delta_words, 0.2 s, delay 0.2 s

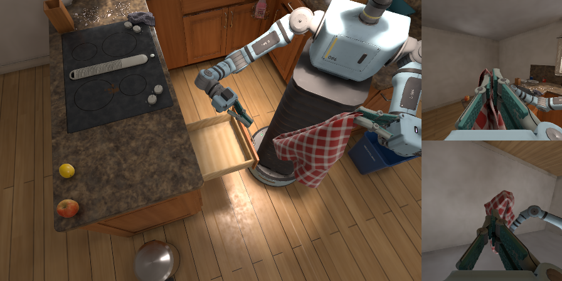R 130 718 425, 68 16 -72, 72 9 69, 0. L 356 470 292, -94 -18 29, 29 0 96, 3. Camera 1970, 0 90 44, 100 0 0

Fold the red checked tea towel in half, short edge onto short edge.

R left 2 up 2 away 1 tipaway 1 L right 1 down 1 tipaway 0 close 3
